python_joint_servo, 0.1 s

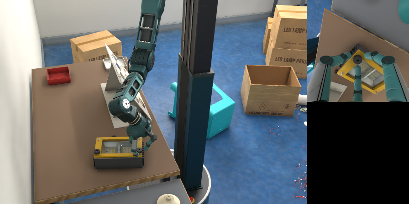R joints -58 28 56 34 -105 62, 248 378 101, 0 -1 -100, 100 -2 0, 40, tips 0 -28 153, 24 14 153, -24 14 153. Torso joints 844. Base. Camera 447 1442 1117, -19 -79 -58, -97 24 0
arm.servo_j([-1.010, 0.485, 0.985, 0.600, -1.830, 1.088])
arm.gripper.move(0.040)
arm.move_thumb(0.000, -0.028, 0.153)
arm.move_index(0.024, 0.014, 0.153)
arm.move_middle(-0.024, 0.014, 0.153)
torso.move(0.844)
base.move(0.000, 0.000, 0.000)

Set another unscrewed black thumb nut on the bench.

arm.servo_j([-0.982, 0.352, 1.205, 0.692, -1.603, 1.510])
arm.move_index(0.024, 0.014, 0.152)
